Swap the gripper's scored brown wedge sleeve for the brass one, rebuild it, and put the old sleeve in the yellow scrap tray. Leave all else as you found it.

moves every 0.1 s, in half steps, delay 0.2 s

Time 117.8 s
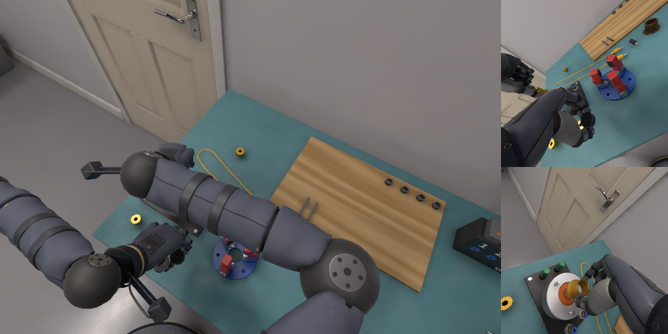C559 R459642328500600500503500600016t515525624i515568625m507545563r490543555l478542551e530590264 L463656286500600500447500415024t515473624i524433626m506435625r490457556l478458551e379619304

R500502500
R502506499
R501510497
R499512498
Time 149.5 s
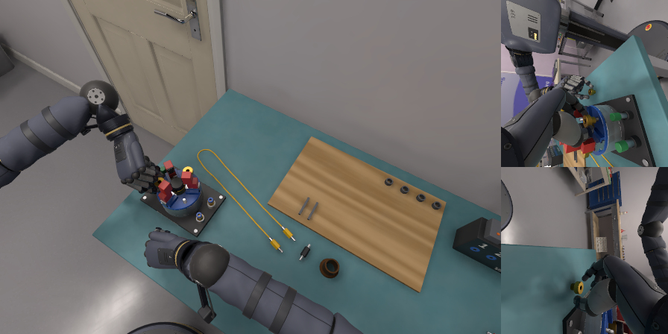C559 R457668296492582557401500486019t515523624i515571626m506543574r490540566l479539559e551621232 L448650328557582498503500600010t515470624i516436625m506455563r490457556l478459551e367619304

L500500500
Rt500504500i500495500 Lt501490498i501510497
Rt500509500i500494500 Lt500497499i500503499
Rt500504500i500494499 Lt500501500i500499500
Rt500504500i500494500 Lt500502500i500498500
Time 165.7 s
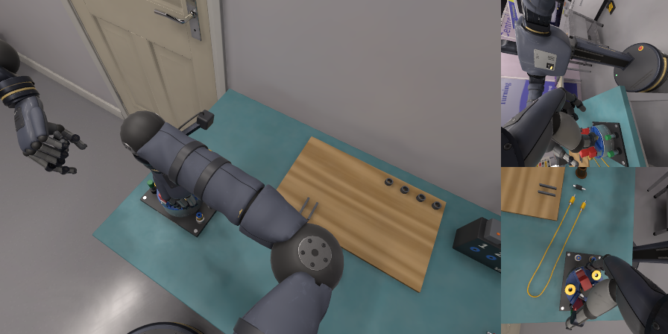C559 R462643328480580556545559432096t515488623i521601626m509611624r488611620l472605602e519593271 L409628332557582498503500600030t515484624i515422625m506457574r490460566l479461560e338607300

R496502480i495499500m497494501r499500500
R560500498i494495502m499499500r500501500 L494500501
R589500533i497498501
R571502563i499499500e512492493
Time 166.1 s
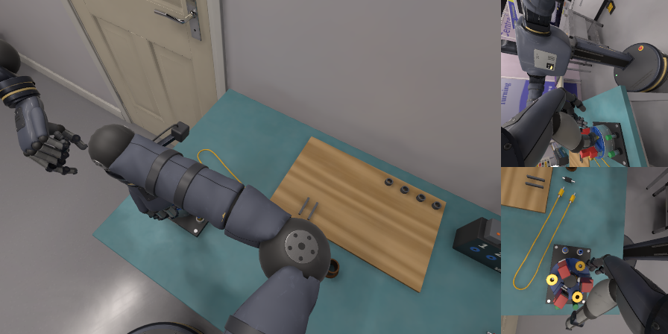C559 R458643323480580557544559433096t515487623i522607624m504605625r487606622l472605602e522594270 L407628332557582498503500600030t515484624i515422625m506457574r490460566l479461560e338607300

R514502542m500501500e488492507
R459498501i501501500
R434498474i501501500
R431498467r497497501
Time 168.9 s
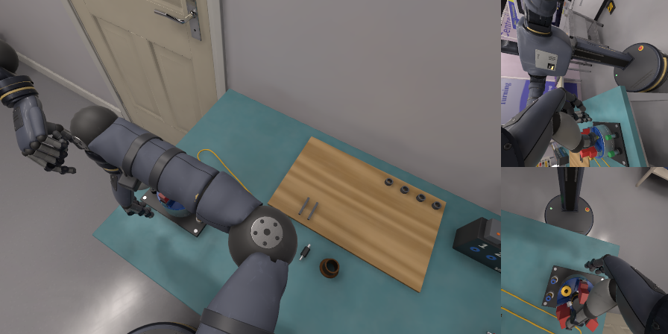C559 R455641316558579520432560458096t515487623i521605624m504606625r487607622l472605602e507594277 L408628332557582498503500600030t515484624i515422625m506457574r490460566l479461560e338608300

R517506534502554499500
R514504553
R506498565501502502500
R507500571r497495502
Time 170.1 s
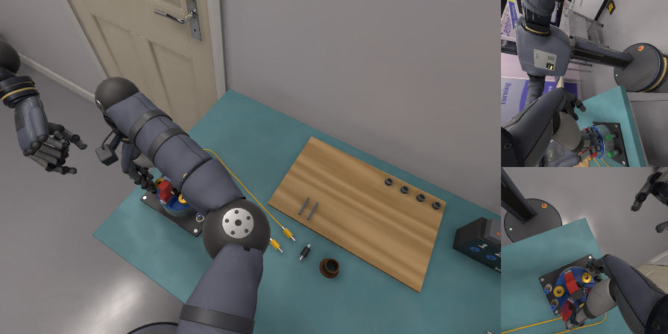C559 R454642323560580490420560496096t515488623i520605624m504606625r488607621l472605602e504595278 L408628332557582498503500600030t515484624i515422625m506457574r490460566l479461560e338607300

R507502486
hold
R499498498499500498500
hold
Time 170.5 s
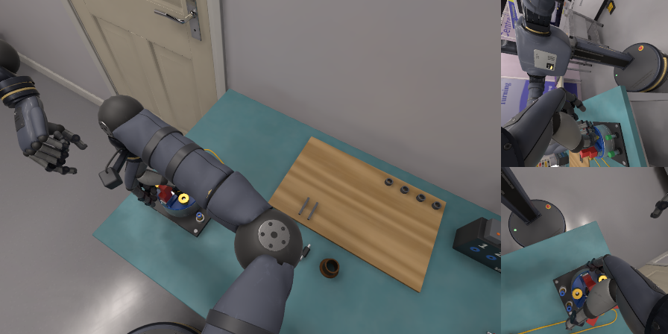C559 R457642317560580490420559496096t515488623i521605624m504606625r488607621l472605602e509595276 L408628332557582498503500600030t515484624i515422625m506457574r490460566l479461560e338607300

R502500504
R505500526
R509500551
R506500565
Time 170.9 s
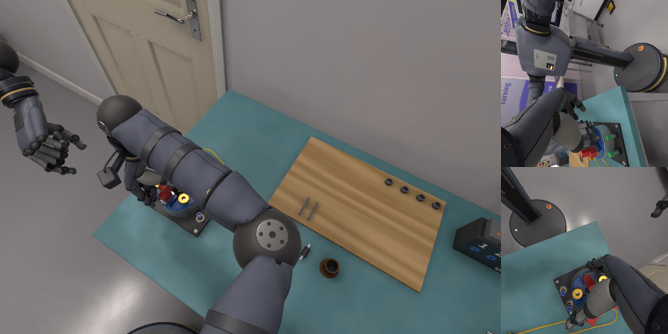C559 R458642317560579490420560496096t515488623i521605624m504606625r488607621l472605602e507595277 L408628332557582498503500600030t515484624i515422625m506457574r490460566l479461560e338607300

R508502573r497496502
R509504575r497493503
R507504562m497491502r498498501
R484502503i497492503m499496501r499500500e486490502
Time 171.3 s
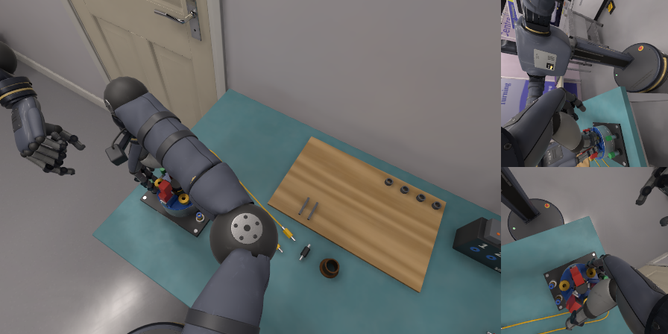C559 R457642330559580489419559494096t515487623i524610622m506612624r489607621l472605602e496594280 L408628331557582499503500600030t515484624i515422625m506457574r490460566l479461560e338607300

R461500436m500499500
R488498403i500499500m500501500
R526498410i500501500
R535500470
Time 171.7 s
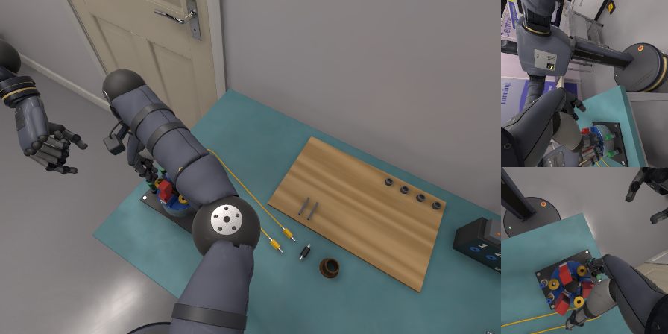C559 R453642327560579490420560496096t515488623i521605624m504605625r488607622l472605602e501594279 L408628332557582498503500600030t515484624i515422625m506457574r490460566l479461560e338607300

R521500532
R506500563
R504502575
R509502575r497492503
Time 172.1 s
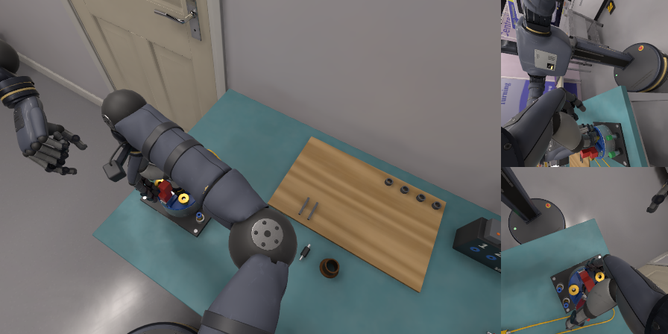C559 R458642323560580490420559495096t515488623i521606624m505607625r492614619l472605602e502595278 L409628331557582499503500600030t515484624i515422625m506457574r490460566l479461560e338607300

R509504560m497492502r499498501 L505500502
R486502502i497493503m499497501
R462500438m499499500r500501500e534498494
R486498403i500499500m500501500e576498484
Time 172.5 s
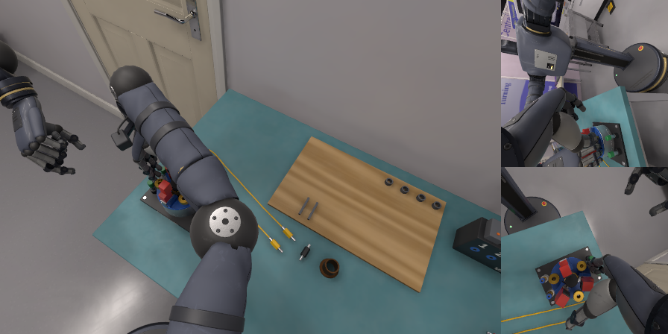C559 R458643335560579489420560496096t515487623i521607624m505606625r487606622l472605602e493594280 L408628332557582498503500600030t515484624i515422625m506457574r490460566l479461560e338607300

R523498409
R535500470i500502499
R523500533
R508502564r500499500
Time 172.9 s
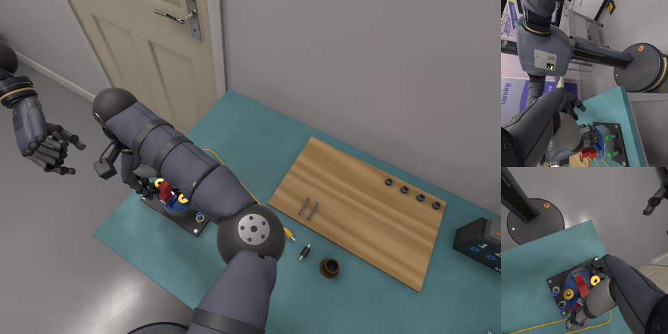C559 R457642318560579491420560496096t515488623i521601626m504606626r487607622l472605602e507595277 L408628332557582499503500600030t515484624i515422625m506457574r490460566l479461560e338607300

R504502575
R509502575m497497500r497492502
R508504564i498503499m496492501r499498500
R488504507i495497501m498497500
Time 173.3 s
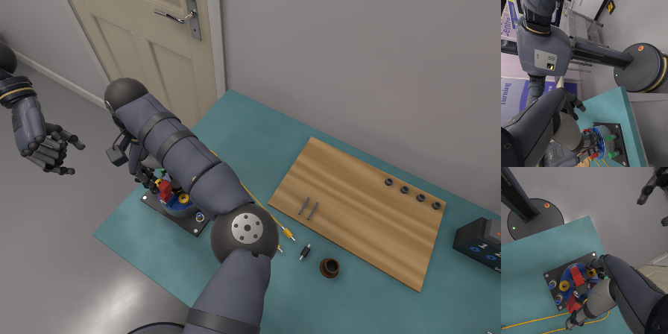C559 R457642330559580489420559494096t515488623i525607624m506611624r488607621l472605602e496594280 L407628331557582499503500600030t515484624i515422625m506457574r490460566l479461560e338607300

R466502441i498498500m499499500r500501500e534500494
R489498404e578502483
R525498408i500502499m500501500e592502475
R534500468i501504499e550506485
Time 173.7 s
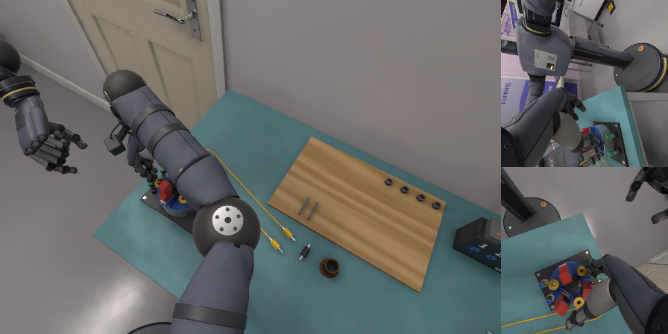C559 R453643327560579490420560496096t515488623i520603625m504606625r487607621l472605602e501594279 L408628332557582498503500600030t515484624i515422625m506457574r490460566l479461560e338607300

R522502534e492500501
R507502567
R505502576
R509502575m497496501r497493503
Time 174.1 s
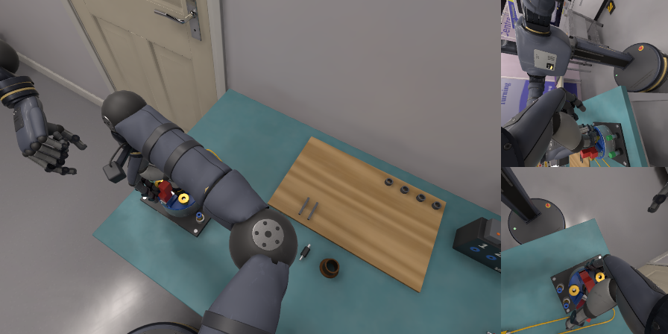C559 R458642323559580490420559495096t515487623i521605625m505608625r492613619l472605602e503595278 L409628331557582499503500600030t515484624i515422625m506457574r490460566l479461560e338607300

R509502560m497492502r499498501
R486504504i496494502
R463502440i499496501m500500501r500501500
R487498405i499500500m500501500e574506485
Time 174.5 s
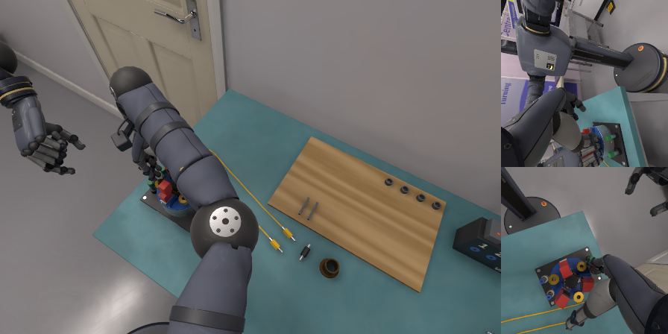C559 R458643335560579489420560496096t515488623i521607624m504606625r487606622l472605602e493594280 L408628332557582498503500600030t515484624i515422625m506457574r490460566l479461560e338607300

R526498410i501503499e590500476
R534500468
R523502532
R507500567r500499500
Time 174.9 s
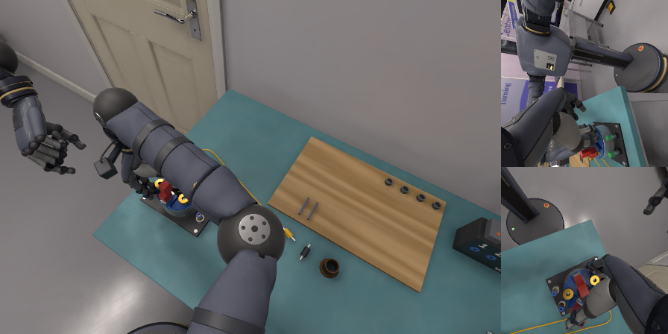C559 R457643318560579491420560496096t515488623i521604625m504606625r487607622l472605602e507595277 L408628332557582499503500600030t515484624i515422625m506457574r490460566l479461560e338607300

R505502576r497494501
R509502575m497496501r497492502
R507504562m497492502r499498501
R487504506i495495502r499500500
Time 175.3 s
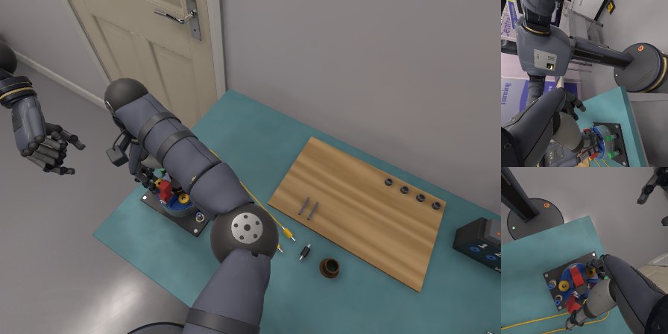C559 R457643330559580490420559494096t515487623i525608623m505611624r488607621l472605602e496594280 L407628332557582499503500600030t515484624i515422625m506457574r490460566l479461560e338607300

R464502442i498497501m500499500r500501500
R483498416i500501500m500501500e562504488
R516498421e575502482
R526500445e560502482
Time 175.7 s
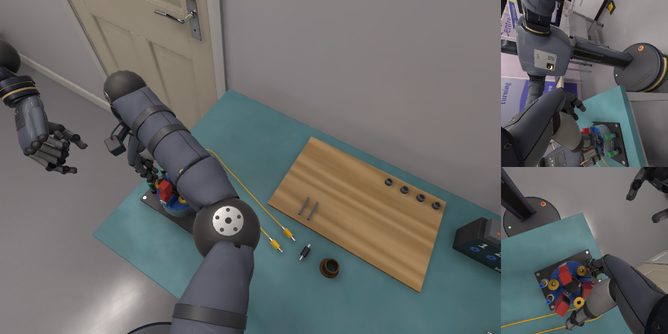C559 R453643327560579490420560496096t515488623i520605625m504605625r487607622l472605602e500595279 L408628332557582498503500600030t515484624i515422625m506457574r490460566l479461560e338607300

R519502468e535504489
R507500486e515502495
Re504500498
hold
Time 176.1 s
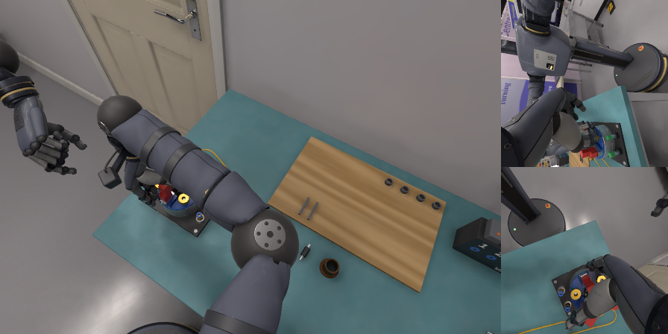C559 R458643317560579490420560497096t515488623i521604625m504606625r487607622l472605602e508596276 L409628332557582498503500600030t515484624i515422625m506457574r490460566l479461560e338607300

hold
R506500528
R509500555
R507500567
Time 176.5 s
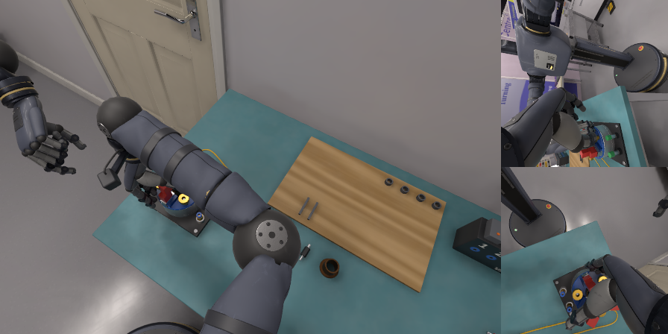C559 R457643317560579490420560496096t515488623i521604625m504606625r487607622l472605602e507596277 L408628332557582498503500600030t515484624i515422625m506457574r490460566l479461560e338607300

R508502573r497495502
R510504574m497496501r498493502
R507504560m497491502r499499500
R482502504i495494502m499497500
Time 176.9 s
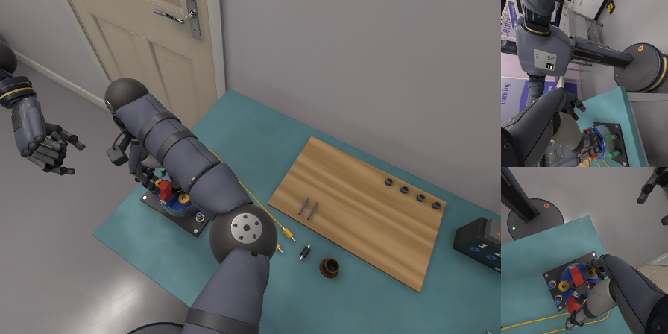C559 R457643330559580489420559494096t515488623i525609623m505611624r488607622l472605602e495595280 L408628331557582499503500600030t515484624i515422625m506457574r490460566l479461560e338607300

R458498440r500501500e531498495 Le500502500
R484496404i500501500m500501500e574502485
R523498409e587506479
R534500468i501503499e550502485
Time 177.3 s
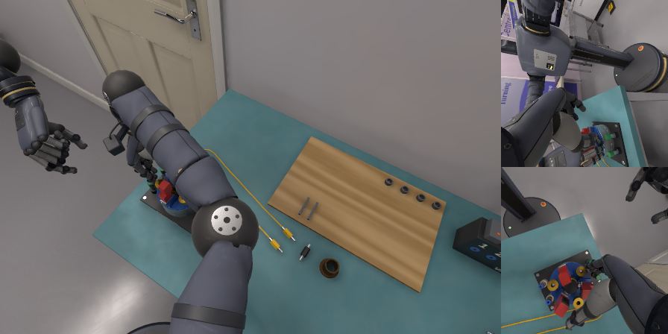C559 R453643327560579490420560496096t515488623i520602625m504605625r487607622l472605602e500595279 L408628332557582498503500600030t515484624i515422625m506457574r490460566l479461560e338607300

R523502532
R507502565
R503502573r497495502
R507502571m497497501r498495502
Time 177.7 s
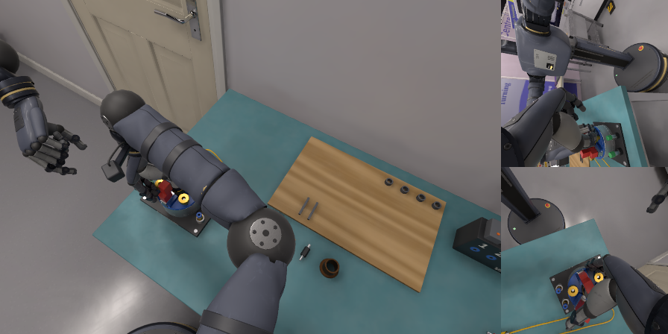C559 R457643323560580490420559495096t515487623i521605624m505607625r490612620l472605602e502595278 L409628332557582499503500600030t515484624i515422625m506457574r490460566l479461560e338607300

R506502559m497494501r500499500
R483502501i497494502
R459500437m500499500e533502495
R485498406i500501500m500501500e576506484
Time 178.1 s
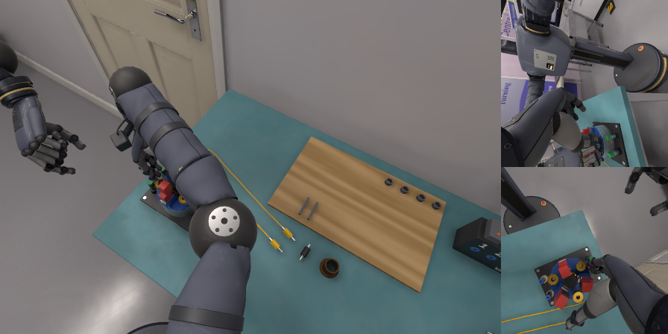C559 R457643336560579489420560496096t515488623i521606624m504606625r487606622l472605602e492595281 L408628332557582498503500600030t515484624i515422625m506457574r490460566l479461560e338607300

R526498410i500501500e589508479
R537500469e549504487
R523502532e492496501
R506502565
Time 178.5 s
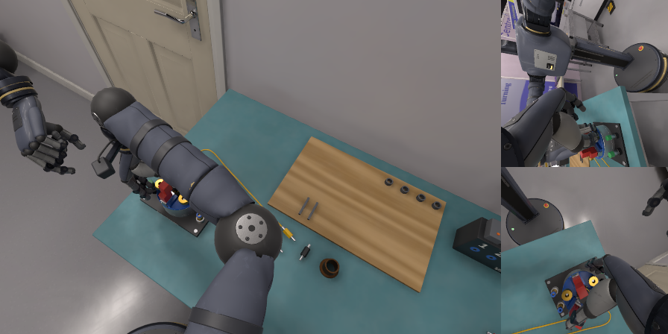C559 R456643318560579491420560496096t515488623i521606624m504606625r488606622l472605602e506596277 L408628332557582499503500600030t515484624i515422625m506457574r490460566l479461560e338607300

R504500575
R506502574r497495502
R504502559m498493501r499499501
R483500501m500498500
